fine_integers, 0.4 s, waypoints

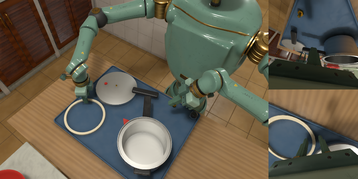R 570 -311 35, 0 0 -100, -77 -64 0, 36. L 399 57 146, 33 -50 -80, 83 55 0, 0. Base. Camera 847 217 846, -46 -37 -80, -64 77 0
56963,-31058,3549,-28414,13354,-26,3601,39914,5653,14586,11994,22419,-4016,0,0,0,0

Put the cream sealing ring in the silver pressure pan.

57010,-31055,2445,-28497,13237,71,3601,39917,5667,14591,11993,22417,-4018,39,-17,7,-1
